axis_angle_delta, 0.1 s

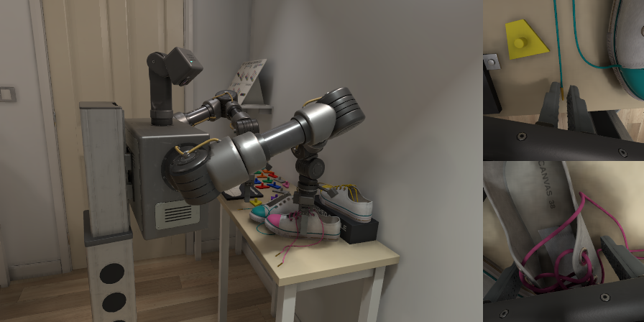R 501 -138 39, 0 0 -100, -66 -75 0, 95. L 417 130 50, 1 0 -100, -44 -90 0, 12. Base. Camera -154 -898 507, 45 86 -25, 89 -46 4

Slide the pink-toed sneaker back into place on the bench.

right position: 0.1 0.0 0.1; rotation: 0.50 -0.85 -0.19 0.1; gripper: 9.3
left position: 0.0 0.0 0.0
base: 0.0 0.0 0.0
